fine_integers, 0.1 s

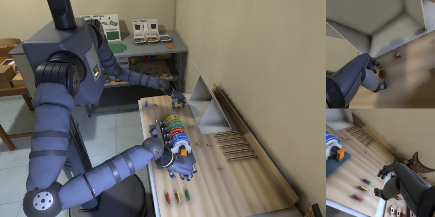R 446 -317 187, 0 0 -100, 99 13 0, 36, tips 15 21 124, 23 72 125, 6 73 125, -10 40 66, -22 39 60. L 516 316 27, 0 0 -100, -94 -34 0, 27, tips 15 -18 124, 15 -76 125, 6 -44 75, -10 -41 66, -21 -39 59. Base. Camera 358 -786 891, 4 78 -62, 100 -5 -1
44576,-31732,18707,20712,23607,11,3628,1482,2091,12386,2339,7181,12515,597,7255,12524,-998,3988,6636,-2161,3864,5991,51586,31566,2672,25666,-18061,-13,2747,1517,-1757,12390,1496,-7640,12512,621,-4368,7463,-972,-4066,6604,-2086,-3945,5935,0,0,0

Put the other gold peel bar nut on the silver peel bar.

44576,-31729,18707,20711,23607,10,3617,1508,2072,12389,2343,7186,12513,666,7309,12480,-999,3992,6644,-2146,3860,5995,51585,31564,2670,25663,-18060,-13,2250,1517,-2098,12390,1495,-7297,12510,621,-4373,7478,-975,-4069,6562,-2061,-3939,5932,6,0,4
